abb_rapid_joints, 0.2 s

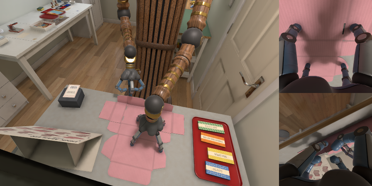R joints -15 -24 -7 108 -8 -51 1, 473 -88 52, 54 13 -83, 77 34 55, 14, tips 0 0 178, 34 0 132, 0 34 132, -34 0 132. L joints -3 29 -22 51 11 -79 -24, 704 78 18, 0 0 -100, -71 70 0, 195, tips 0 110 179, 109 0 179, 0 -109 179, -110 1 179. Torso joints 617. Base. Camera 1044 72 751, -65 -11 -75, -21 98 3
T_ROB_R: MoveAbsJ [-14.8,-23.7,-6.5,108.1,-7.6,-51.3,0.6], vmax, fine, tool0;
T_ROB_R: g_MoveTo 14.5;
T_ROB_R: Set_thumb [0.0,0.0,178.4];
T_ROB_R: Set_index [34.0,0.3,132.0];
T_ROB_R: Set_middle [0.2,34.1,131.9];
T_ROB_R: Set_ring [-34.0,0.1,132.1];
T_ROB_L: MoveAbsJ [-3.1,28.9,-22.2,51.4,10.8,-78.6,-24.1], vmax, fine, tool0;
T_ROB_L: g_MoveTo 195.4;
T_ROB_L: Set_thumb [0.0,109.7,178.7];
T_ROB_L: Set_index [109.5,0.3,179.2];
T_ROB_L: Set_middle [0.3,-109.0,179.3];
T_ROB_L: Set_ring [-109.9,0.5,179.0];
Set_torso [616.9];
Set_base [0.0,0.0,0.0];

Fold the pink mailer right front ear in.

T_ROB_R: MoveAbsJ [-19.2,-23.5,1.9,108.9,3.6,-54.3,-15.1], vmax, fine, tool0;
T_ROB_R: g_MoveTo 14.9;
T_ROB_R: Set_thumb [0.0,0.1,178.4];
T_ROB_R: Set_middle [0.2,34.2,132.1];
T_ROB_R: Set_ring [-34.1,0.2,132.1];
T_ROB_L: MoveAbsJ [-3.3,28.7,-22.4,50.0,10.8,-77.0,-24.7], vmax, fine, tool0;
T_ROB_L: g_MoveTo 184.1;
T_ROB_L: Set_thumb [0.0,103.7,180.5];
T_ROB_L: Set_index [103.7,3.4,181.2];
T_ROB_L: Set_middle [1.6,-104.2,181.4];
T_ROB_L: Set_ring [-103.9,0.5,181.4];
Set_torso [615.9];
Set_base [0.1,0.0,0.0];
